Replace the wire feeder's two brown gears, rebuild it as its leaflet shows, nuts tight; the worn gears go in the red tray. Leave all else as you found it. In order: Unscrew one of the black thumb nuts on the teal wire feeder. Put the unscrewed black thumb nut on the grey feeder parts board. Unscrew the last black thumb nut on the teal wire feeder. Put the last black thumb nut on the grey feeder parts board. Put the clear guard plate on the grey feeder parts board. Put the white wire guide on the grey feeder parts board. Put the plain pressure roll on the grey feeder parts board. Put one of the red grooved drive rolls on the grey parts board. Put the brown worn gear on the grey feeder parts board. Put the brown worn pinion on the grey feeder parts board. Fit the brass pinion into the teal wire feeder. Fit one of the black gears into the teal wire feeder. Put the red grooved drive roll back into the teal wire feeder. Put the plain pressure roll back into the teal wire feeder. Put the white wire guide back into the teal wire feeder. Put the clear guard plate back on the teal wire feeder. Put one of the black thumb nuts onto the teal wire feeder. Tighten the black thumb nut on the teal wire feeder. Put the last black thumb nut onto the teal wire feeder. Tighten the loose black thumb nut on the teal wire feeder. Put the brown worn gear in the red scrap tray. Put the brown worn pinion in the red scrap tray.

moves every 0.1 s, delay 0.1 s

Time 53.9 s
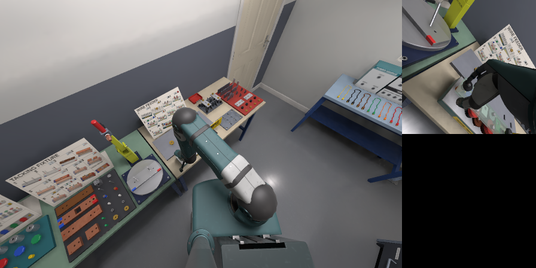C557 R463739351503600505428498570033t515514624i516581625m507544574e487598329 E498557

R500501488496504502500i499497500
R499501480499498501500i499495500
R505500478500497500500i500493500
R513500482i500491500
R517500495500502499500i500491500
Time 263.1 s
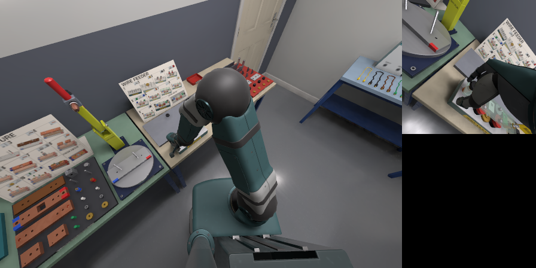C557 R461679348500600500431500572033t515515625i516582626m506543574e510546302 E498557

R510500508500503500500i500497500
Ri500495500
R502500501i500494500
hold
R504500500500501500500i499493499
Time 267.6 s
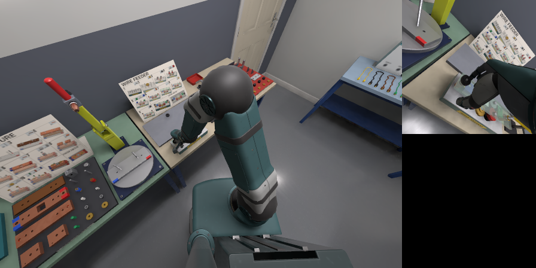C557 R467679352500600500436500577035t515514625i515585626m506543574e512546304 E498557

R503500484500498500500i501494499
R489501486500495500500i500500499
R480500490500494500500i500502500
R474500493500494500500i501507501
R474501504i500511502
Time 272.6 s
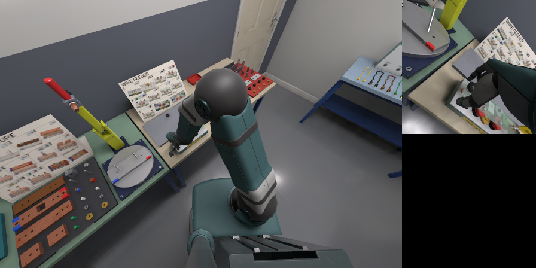C557 R461680349500600500432500573033t515515625i516583626m506543574e509547303 E498557

R524500505500506500500i499495500
R524500495i500492500
R518500487i500491500
R503500485500498500500
R489500486500495499500i500499500
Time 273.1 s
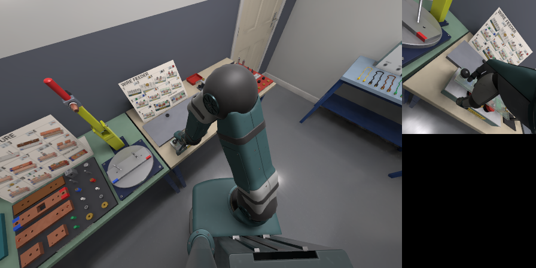C557 R471679349500600500437500578031t515514625i515579626m506543574e513545303 E498557

R480500489500494500500i500502500
R473500493500494500500i501506500
R473501504i501510500
R481502514i500512501
R497500517500502500500i500509500
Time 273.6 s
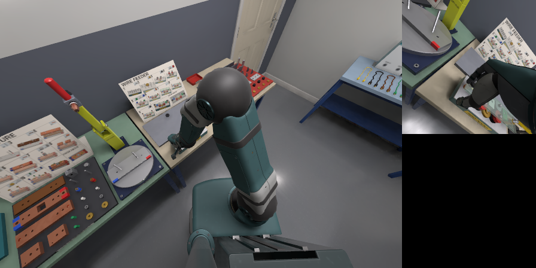C557 R462679347500600500431500572031t515515625i516578625m506543574e509547303 E498557

R510500513500504500500i500501500
R509499508i500497500
R504500503500501500500
Ri499494500
hold
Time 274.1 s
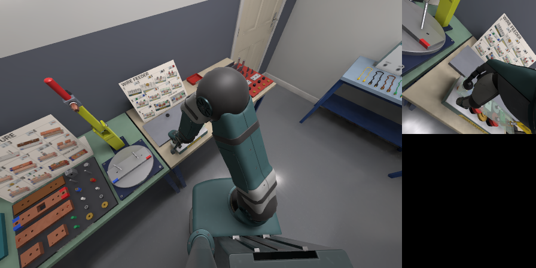C557 R463679351500600500434500575034t515514625i516583626m506543574e510547304 E498557

R504500501500501500500i499494500
R513500502500503500500i499493500
R523500502500505500500i499492500
R524500494i500490499
R518500486i501490499
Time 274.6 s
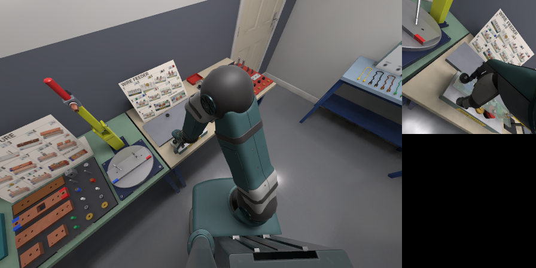C557 R469680351500600500437500578032t515514625i514580626m506543574e512546304 E498557

R503500485500498500500i501497500
R489501487500496500500i500503501
R480500490500494500500i500505501
R474500493500494500500i500508500
R474501504499496499500i501511500
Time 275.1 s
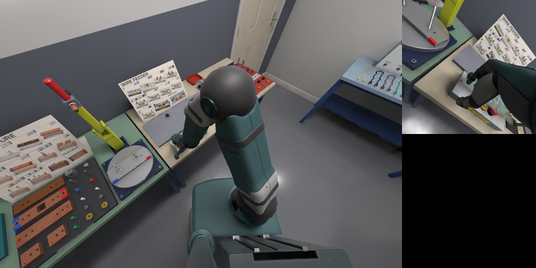C557 R466679345500600500432499574027t515515625i515570625m506543574e511545302 E498557

R481502514499499499500i500512500
R498500517500502500500i500509500
R512499514500505501500i500501500
R520499510500506501500i500497500
R524500505500505500500i499495500
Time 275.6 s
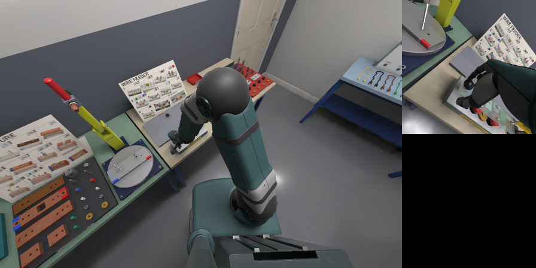C557 R463679351500600500434500575035t515515625i516585625m506543574e510547304 E498557

R524501496500503500500i499492500
R518500487i500491500
R503500484500498500500i500494500
R489500486500495499500i500499500
R480500490500494499500i500502500
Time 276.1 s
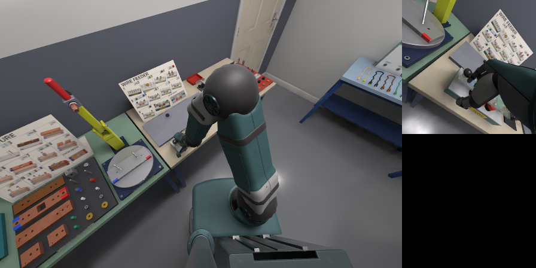C557 R470679347500600500436500577030t515514625i514575625m506543574e513545303 E498557

R473500493500494500500i502506501
R474501503500496500500i501510501
R481502514i500512501
R497501517500502500500i500507500
R510500514500505500500i500501500
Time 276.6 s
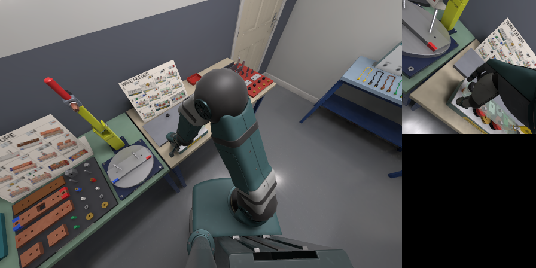C557 R461680348500600500431500572033t515515625i516582625m506543574e509547302 E498557

R509499508i500497500
R504499503500501500500
Ri499495500
R502500500i499494500
hold
R499500503502496498500i499493500
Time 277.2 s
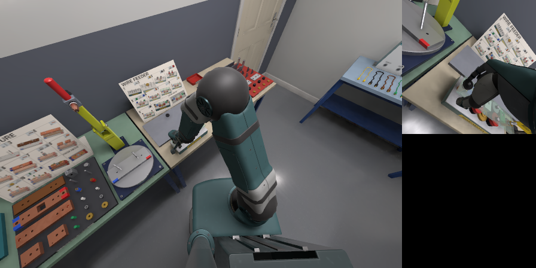C557 R463679351500600500434500575034t515514625i516583626m506543574e510547304 E498557

R496499505505491495500t500505500i499499500
R495499506506488494500i500502500
R495499505507487494500
R496500502508486494500t500503499i501494499
R498500500509486494500t501516496i502478496m500500498
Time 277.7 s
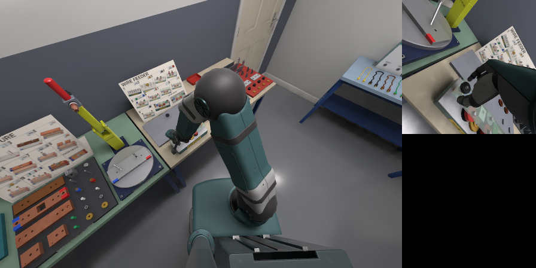C557 R461679354508599511420500561029t515519625i515582626m506543574e509548304 E498557

R499500499508487495500t500501500i500495500m500500501
R499500498507489496500t500503500i500497500m500500501
R499501499504494498500t499493501i498505501
Ri499502501
R500500500t500496501
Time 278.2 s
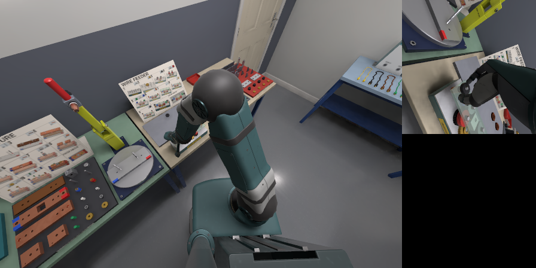C557 R460679354512596524411500545022t515521624i515573625m506543574e508548304 E498557

Rt500505500i500495500
Rt500505500i500493499
Rt500506500i500493500
Rt500504500i500495500
Rt500504500i500501500
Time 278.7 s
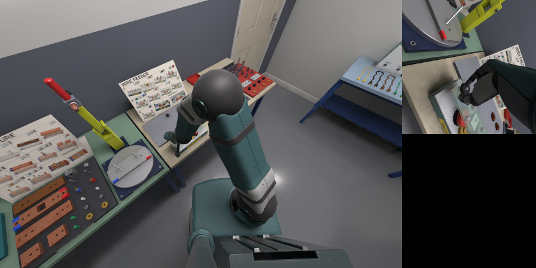C557 R460679354512596524411500545014t515526625i515568626m506543574e508548304 E498557

Rt500508498i501491498m500500499
Rt502524492i504474491m500500497
Rt504538483i507461481
R500500500499501500500t505541479i508459477m500500497
R501499501496505502500t505543479i508458477m500500497
R501499502493510504500t505542479m500500497
R501499502492512505500m500500497
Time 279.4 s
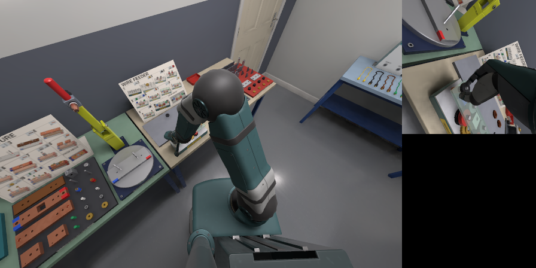C557 R460679354511597520414500550011t515529624i516565625m506543570e508548304 E498557

R501499502492512505500m500500497
R501499502493513505500
R502499502493513506500t509542478m500500497
R502500502494513506500
R502500503494513506500
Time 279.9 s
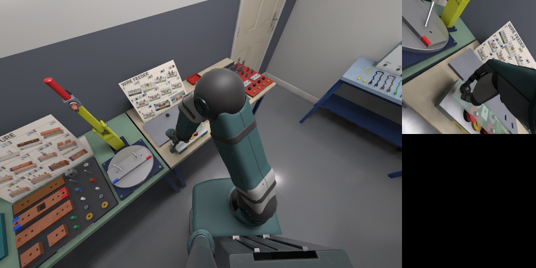C557 R460679354502600503430500571010t510529624i517565625m506543565e509548305 E498557

R503499503494513506500t512542479m500501498
R503500503494513506500
R503500502495513507500t514542479
R503500502495513508500
R504500502495513508500
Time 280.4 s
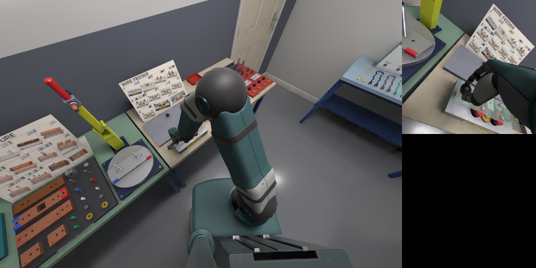C557 R460679354490599494447500585010t509529624i517565625m506544563e509548306 E498557

R504500502495513508500t516542478i507459477m500501500
R504500502496513509500
R504500501496513509500
R504501501496513510500
R504501501497513511500t517542478
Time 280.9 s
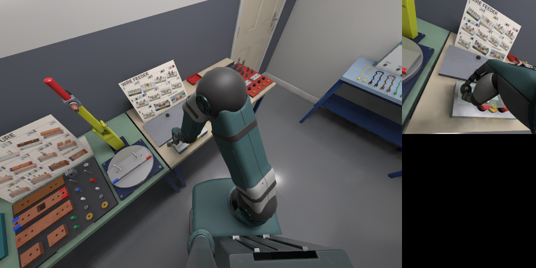C557 R460679354472596490469500595011t509530623i517565625m506545563e510548306 E498557

R505501501497513512500
R505501501498513512500
R504501501499508508500t518542478
hold
hold
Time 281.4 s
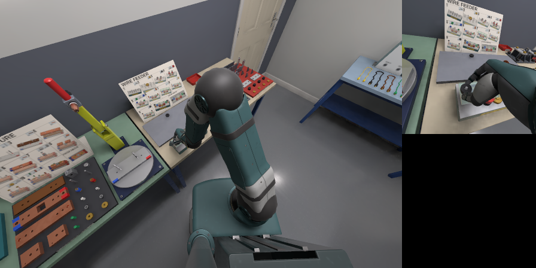C557 R461679354454589494487500599010t509530623i516566625m506545563e509550308 E498557

Rt515532487i504467485
Rt506512497i501488497
Rt500499500i500501500
Rt500497500i499503500
Rt500495500i499504500
Rt503490500i498508499m500499505
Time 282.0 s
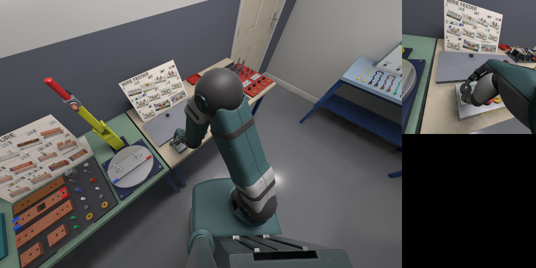C557 R461679354454589494487500599015t509527623i517569626m506545563e509550309 E498557

Rt505491500m500498507
Rt505496501i499502500m500498508
Rm500500506
Ri500498500m500500504
Rt501501500
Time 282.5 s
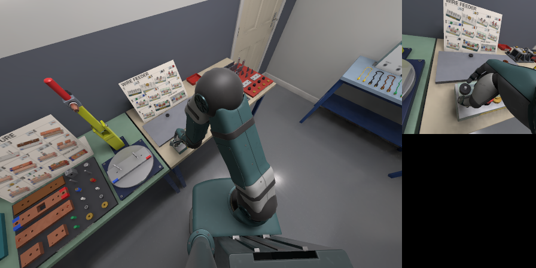C557 R461679355454589494487500599024t515519624i515574626m506543573e509550309 E498557

hold
Rm500500501
R500499500
R500495500
R500490500
R500486500
R499484502
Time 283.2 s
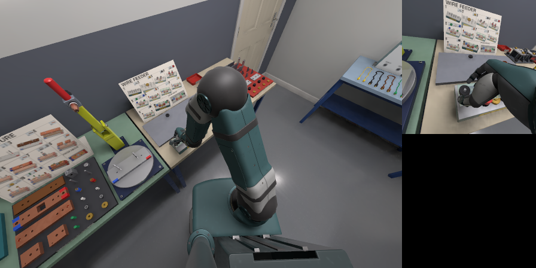C557 R461676355454589494487500599023t515520624i515573625m506543574e510549307 E498557

R497488507
R494492516500500499500
R489494528501497495500
R486496537503493491500
R484498543504492490500
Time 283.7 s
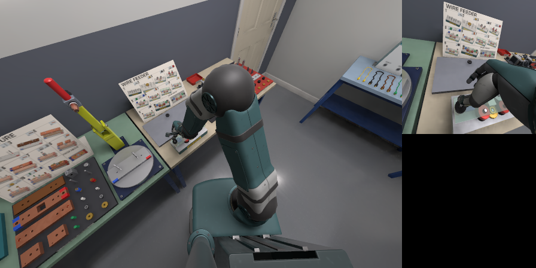C557 R457671366461592494482499598023t515520624i515573625m506543574e512548307 E498557

R482499547504492490500
R482499548503492490500
R483499549503491491500
R483499549504491491500
R482499548504490491500
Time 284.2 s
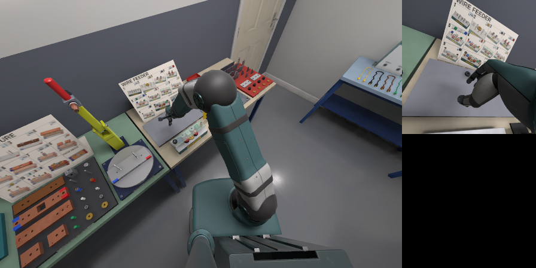C557 R447671392480598494466498594023t515520624i515573625m506543574e507558318 E498557

R482499548504490491500
R483501547504490492500
R484506542504489492500
R486513535504489492500
R490521527503493495500
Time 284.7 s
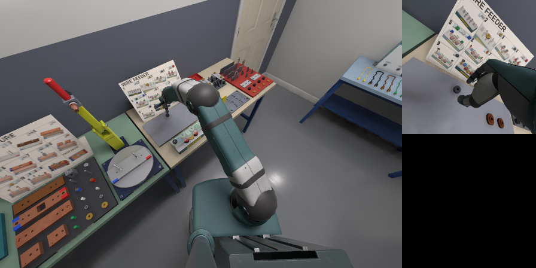C557 R439673414497600498449500586023t515520624i515573625m506543574e502573328 E498557

R494528519502497498500
R497533510
R498534504
R499526501
R500515500
